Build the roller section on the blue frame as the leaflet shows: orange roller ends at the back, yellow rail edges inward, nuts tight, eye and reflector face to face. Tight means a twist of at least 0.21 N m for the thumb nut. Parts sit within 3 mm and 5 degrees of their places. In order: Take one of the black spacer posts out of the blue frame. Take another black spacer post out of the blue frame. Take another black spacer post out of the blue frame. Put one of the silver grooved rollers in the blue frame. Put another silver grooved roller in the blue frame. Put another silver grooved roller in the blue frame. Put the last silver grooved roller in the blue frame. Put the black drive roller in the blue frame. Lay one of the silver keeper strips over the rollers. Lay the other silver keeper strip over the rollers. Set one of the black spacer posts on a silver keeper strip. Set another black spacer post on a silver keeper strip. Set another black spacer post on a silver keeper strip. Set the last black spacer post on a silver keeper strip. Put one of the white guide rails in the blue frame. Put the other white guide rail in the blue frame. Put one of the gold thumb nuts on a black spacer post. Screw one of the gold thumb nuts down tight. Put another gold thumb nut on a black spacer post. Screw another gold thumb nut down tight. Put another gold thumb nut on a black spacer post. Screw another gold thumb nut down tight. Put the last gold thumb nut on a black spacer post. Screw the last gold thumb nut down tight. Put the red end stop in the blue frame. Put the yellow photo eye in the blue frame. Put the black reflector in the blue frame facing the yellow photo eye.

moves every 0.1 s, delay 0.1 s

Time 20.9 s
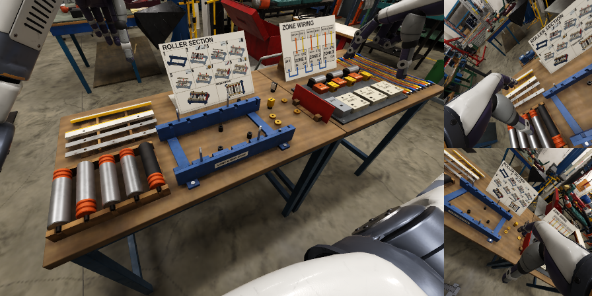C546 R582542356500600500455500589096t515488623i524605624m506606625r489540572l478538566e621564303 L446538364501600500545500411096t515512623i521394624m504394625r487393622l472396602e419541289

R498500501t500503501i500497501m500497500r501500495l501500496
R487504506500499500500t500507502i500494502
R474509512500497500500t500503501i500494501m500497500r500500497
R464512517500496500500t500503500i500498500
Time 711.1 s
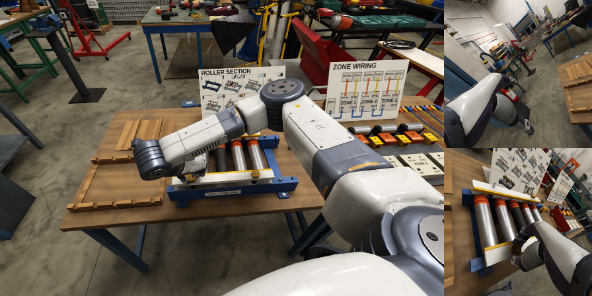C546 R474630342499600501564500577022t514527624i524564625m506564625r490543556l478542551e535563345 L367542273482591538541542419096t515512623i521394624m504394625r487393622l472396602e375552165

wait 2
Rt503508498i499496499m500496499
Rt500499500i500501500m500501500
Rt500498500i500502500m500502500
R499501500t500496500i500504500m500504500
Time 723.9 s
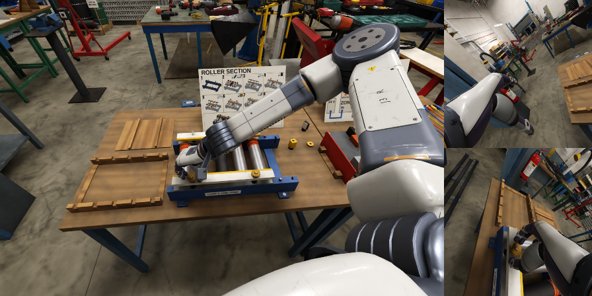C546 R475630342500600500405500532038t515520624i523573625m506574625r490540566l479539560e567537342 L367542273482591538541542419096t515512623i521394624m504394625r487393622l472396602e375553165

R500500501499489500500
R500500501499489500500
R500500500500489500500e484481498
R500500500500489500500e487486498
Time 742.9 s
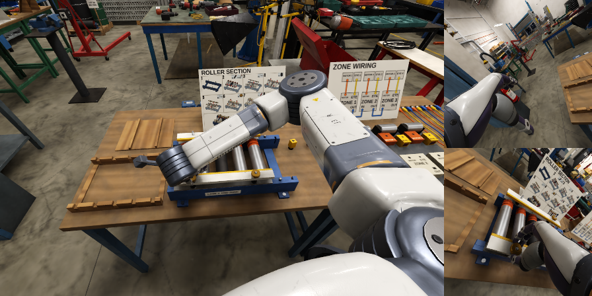C546 R474630342499600500524501597022t513528624i524565625m505565624r490543556l478542551e543559346 L367542273482591538541542419096t515512623i521394624m504394625r487393622l472396602e374553166

R500501501500534499500e472491497
R500501501500525499500e479488497 Le500500499
R500500501499515499500
hold
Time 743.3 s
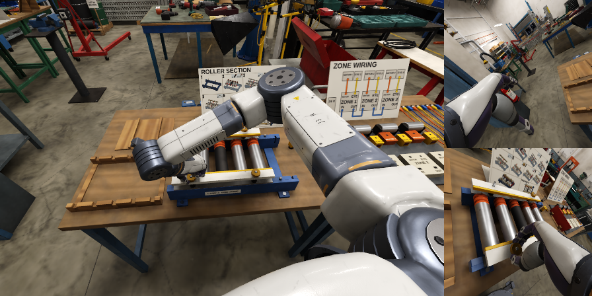C546 R474629342499600501564500577023t514528624i524565625m507566625r490543556l478542551e532556345 L367541273482591538541542419096t515512623i521394624m504394625r487393622l472396602e374553166

hold
R500501501500500499500
hold
hold
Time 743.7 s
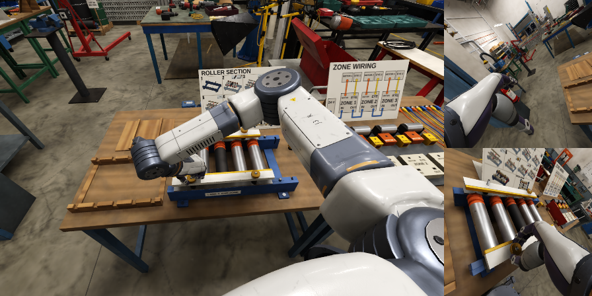C546 R474631342499600500571500571023t514528624i524566625m507566625r490543556l478542551e531557345 L367543273482591538541542419096t515512623i521394624m504394625r487393622l472396602e374553166

Rt503511498i499496499m500496499
Rt500502500i500499500m500499500
Rt500498500i500502500m500502500
Rt500497500i500504500m500504500
R500501501t501494500i500507500m500507500r500499501l500499501
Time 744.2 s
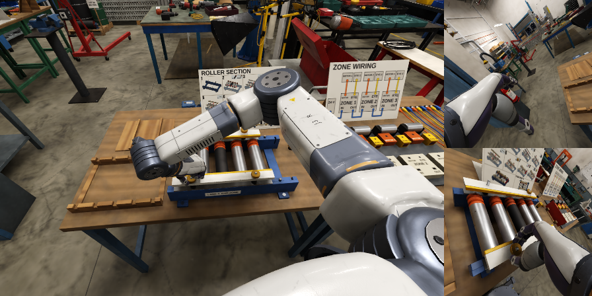C546 R474631342500600501571500571026t514526624i524567625m507567625r490543556l478542551e531557344 L367543273482591538541542419096t515512623i521394624m504394625r487393622l472396602e374553165

Rt501494500r500499502l500500503
Rr500498506l500499504
Rt501498500r500499504l501498506
R500500500500497500500r500498506
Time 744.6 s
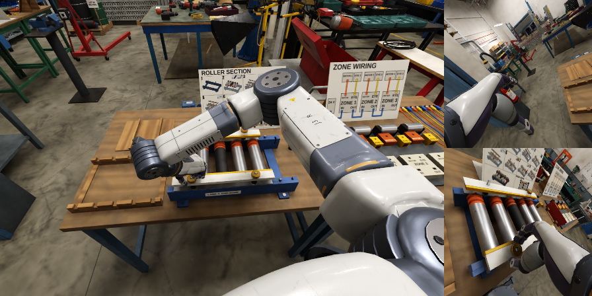C546 R474631342500600500571500571038t515520624i524573625m507573625r490541560l478541554e531557344 L367543273482591538541542419096t515512623i521394624m504394625r487393622l472396602e375553165

R500500500500490500500r500499505l500499502
R500500500500480500500l500500502e508490502
R501500500500470500500
R501499500500461500500r500500501l501499502
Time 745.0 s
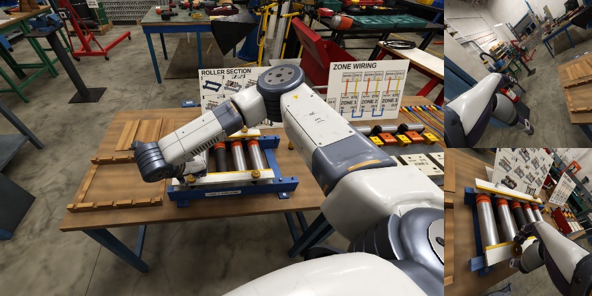C546 R474631342500600500557500582039t515519624i524573625m507573625r490540565l478540558e533555345 L367542273482591538541542419096t515512623i521394624m504394625r487393622l472396602e375553165

R501499500500453500500e531481503
R500499500500447500500 Le501497498
R500499500500445500500
R500499500500445500500
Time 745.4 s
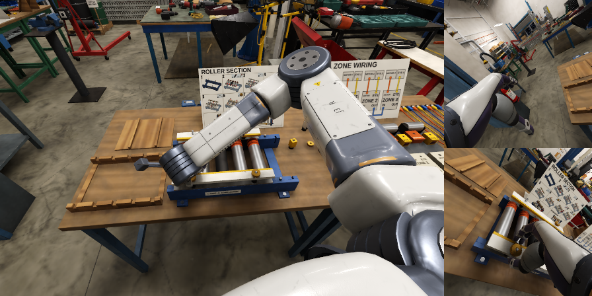C547 R474630342500600500494500600039t515519624i524573625m507573625r490540566l479539560e543548346 L367542273482591538541542419096t515512623i521394624m504394625r487393622l472396602e374554166

R501501500499445500500e549489495
R500500500499445501500e549494493
R500500500499445501500
R501499501500450501500
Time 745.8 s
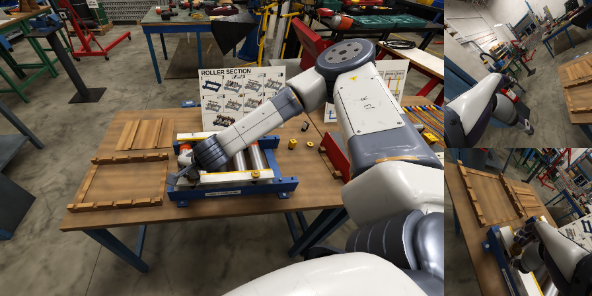C546 R474631342501600500434501575039t515519624i524573625m507573625r490540566l479539560e561544344 L367543273482591538541542419096t515512623i521394624m504394625r487393622l472396602e374553165

R500499502500466501500
R499499501500481501500
R499500500499488501500
R499500501499489500500
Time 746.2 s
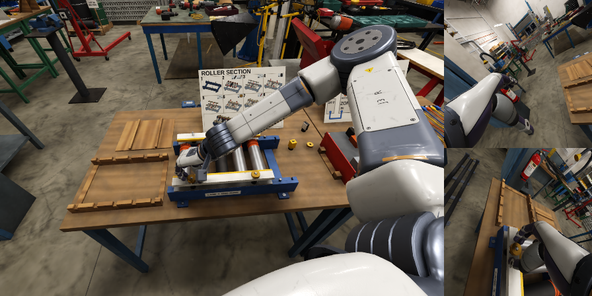C546 R475631342500600501405500531039t515519624i524573625m507573625r490540566l479539560e567538342 L367543273482591538541542419096t515512623i521394624m504394625r487393622l472396602e375553165

R500500501500489500500
R500500500500489500500
R500500499500489500500
R500500500500489500500e482481496
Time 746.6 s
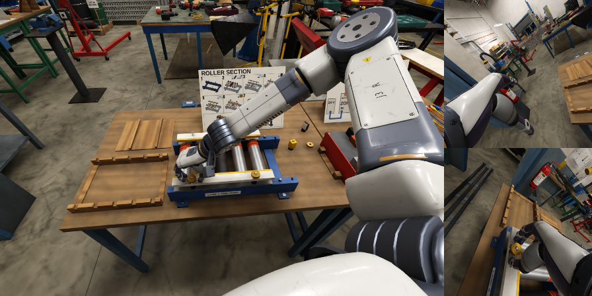C547 R475631342500600500401500516039t515519624i524573625m507573625r490540566l479539560e563531342 L367543273482591538541542419096t515512623i521394624m504394625r487393622l472396602e375553165

R500500501500489500500e489489497
R500500501500490500500
R500500501500489500500e505508502
R499500500500488500500e517523505
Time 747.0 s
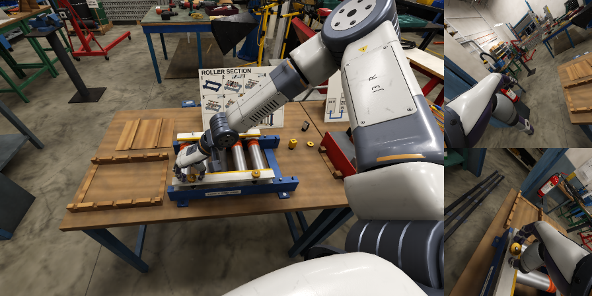C546 R475630342500600500400500504039t515519624i524573625m507573625r490540566l479539560e558525341 L367542273482591538541542419096t515512623i521394624m504394625r487393622l472396602e375553166

R500500499499487500500
R501500500500487500500
R501500500500487500500
R500500500500487500500
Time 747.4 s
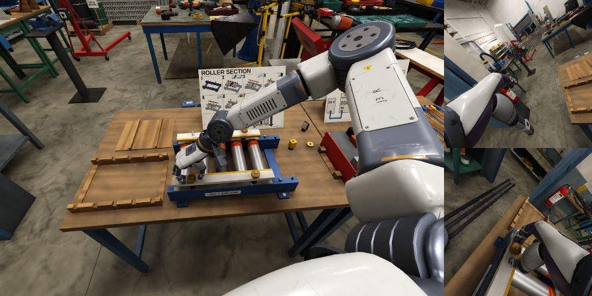C547 R474631342500600500401500487039t515519624i524573625m507573625r490540566l479539560e565536342 L367543273482591538541542419096t515512623i521394624m504394625r487393622l472396602e374553165

R499500500500488500500
R500500500500488500500
R500500500500479500500e498519502
R500501500500464500500 Le500500500
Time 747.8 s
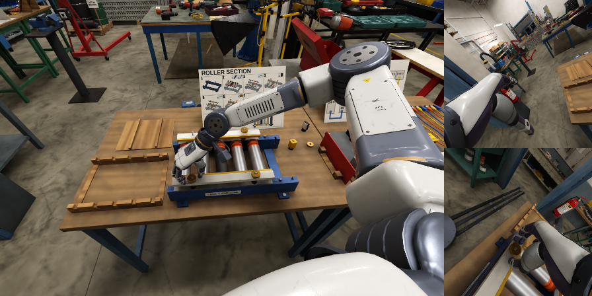C546 R475630342500600500406500467039t515519624i524573625m507573625r490540566l479539560e568544343 L367543273482591538541542419096t515512623i521394624m504394625r487393622l472396602e375553165

R499501501500452500500
R498500501500447500500
R499501500500445500500e456515506
R499500500500444500500
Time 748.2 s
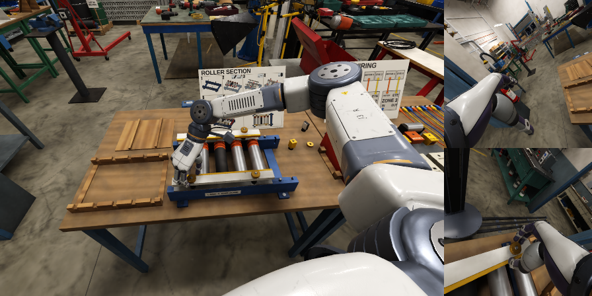C547 R474631342500600501444500417039t515519624i524573625m507573625r490540566l479539560e560554345 L367543273482591538541542419096t515512623i521394624m504394625r487393622l472396602e374553165

R500500500500444499500e448503501
R500500500500444499500
R500500500501447499500e453497496
R500502500501454499500e460493495 Le500502501
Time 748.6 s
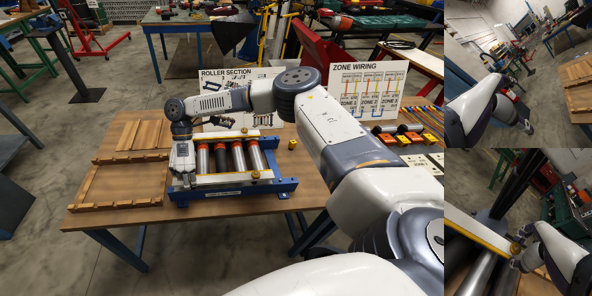C547 R475631342499600500508500400039t515519624i524573625m507573625r490540566l479539560e542557346 L367543273482591538541542419096t515512623i521394624m504394625r487393622l472396602e375553165

R500501501501462499500
R500501501501471499500
R500499501501481499500
Re493495498
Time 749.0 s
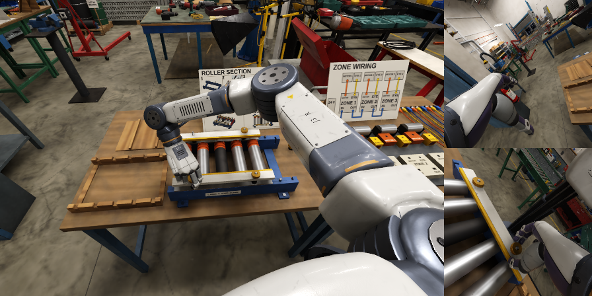C546 R475631342500600500561500421039t515519624i524573625m507573625r490540566l479539560e530555344 L367543273482591538541542419096t515512623i521394624m504394625r487393622l472396602e375554165

Le500500500
R500500500500500500500e499498500
hold
Rt500501500
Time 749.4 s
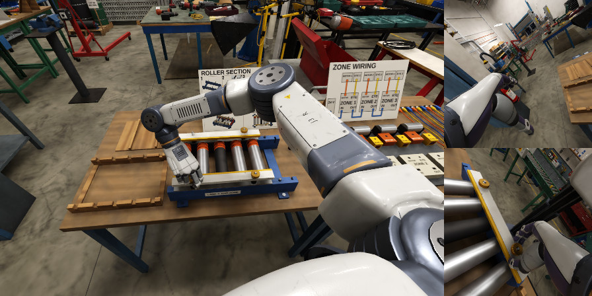C546 R474631342500600500564500423039t515519624i524573625m507573625r490540566l479539560e528555344 L367543273482591538541542419096t515512623i521394624m504394625r487393622l472396602e374554165

Rt500505500i499496500m500496500
hold
Rt500505500i500495500m500495500
Rt500504500i500496500m500495500
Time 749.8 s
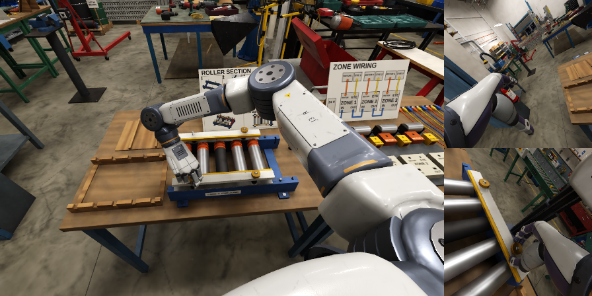C546 R474631342500600500564500423031t515524624i523570625m506570625r490540566l479539560e528553344 L367543273482591538541542419096t515512623i521394624m504394625r487393622l472396602e374553166

Rt500504500i500496500m500495500
Rt500504500i500495500m500501500
Rt500504500i500501500m500501500
Rt500503499i500499499m500497499
Rt500509497i499495498m500493498r500500498l500501498
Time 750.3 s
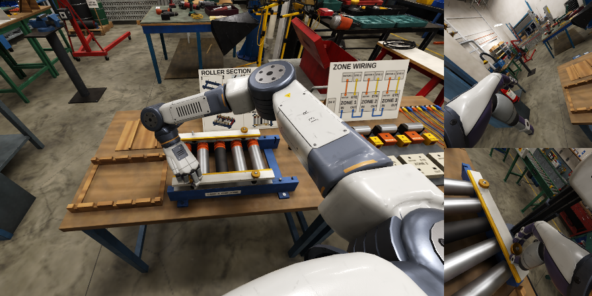C546 R474631342500600500564500423026t515528625i524568626m507569626r490540566l479539560e528553344 L367543273482591538541542419096t515512623i521394624m504394625r487393622l472396602e374553166

Rt501511497i499492498m499492498r500500497l501500497
R500500500500501500500
R500500500500507500500r500500497l500500497
R500500500500516500500t501511497r500500497l500500497
R500500501500526500500
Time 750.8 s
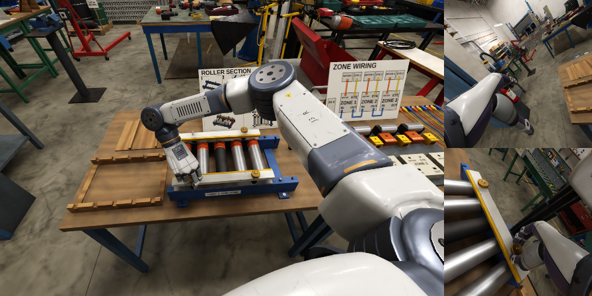C546 R475631342500600500563500423023t515529624i524566625m506567625r491540563l480539557e528554344 L367543273482591538541542419096t515512623i521394624m504394625r487393622l472396602e374553166

R500500501500535500500t501512497m500493498r500500497l500501498e524501504
R500500500500545501500i499493498l500501498
R500500500500551501500t501514496i498492498m500491497r500501497l500501498e543498504
R500500500500555501500t501515496i498491498l500501498 Le500501501
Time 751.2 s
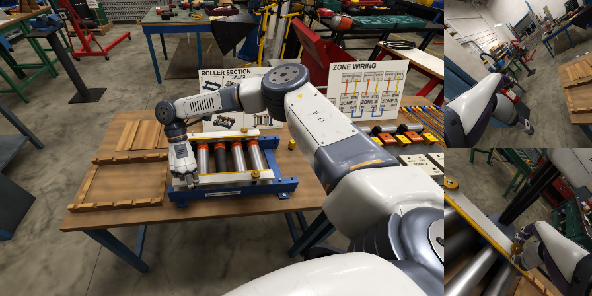C546 R475631342500600500522500402023t515529624i524567625m506567626r491540559l479540554e537555345 L367543273482591538541542419096t515512623i521394624m504394625r487393622l472396602e375554165

R500500501500556500500e549494500
R499501501500555500500r499501499
R499500501500555501500e544485495
R499500501501555501500i499490498r499501499l500501499 Le499503502
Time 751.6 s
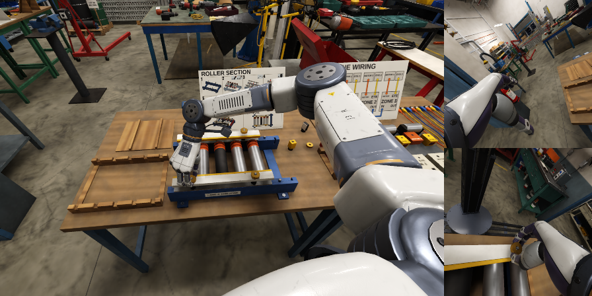C546 R475632342501600500457501410019t515531624i524566625m506566625r491541557l479541552e556554346 L367544273482591538541542419096t515512623i521394624m504394625r487393622l472396602e375554165

R500500500500553501500t501514496i499492498m500494498r500501499e526470493
R500500500499539501500i499491498r500501499l500501499 Le497507504
R499500500499524501500m500495499r500501499
R499500500500514500500
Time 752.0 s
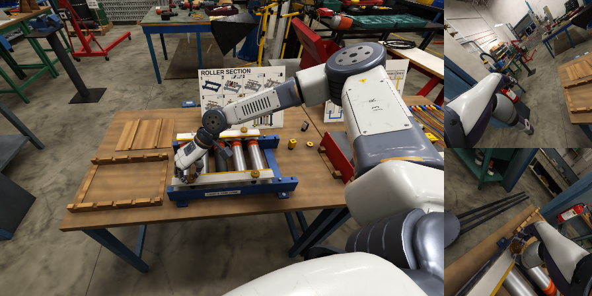C546 R475631342500600500406500466014t513533623i524564625m506561624r490542556l479542551e566543343 L367543273482591538541542419096t515512623i521394624m504394625r487393622l472396602e374554166

R499500499501511500500t504513496i498493498m500497499
R500500499501510500500t505515495i498492498m500497499
R499500499500509500500
R499501499500509500500
